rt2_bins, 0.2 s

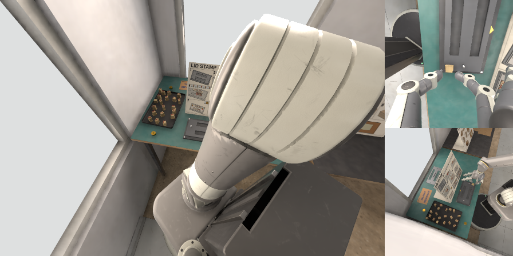R 156 -304 80, 2 1 -100, 59 -81 0, 27, tips 0 -26 176, 30 125 157, 0 24 178, -30 125 157. Base. Head -42 54. Camera -6 108 678, 43 -40 -81, -68 -74 0

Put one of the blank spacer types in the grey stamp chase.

0 128 128 125 127 130 128 209 128 128 128 128 128 128 128 128 128 128 128 128 128 128 128 128 128
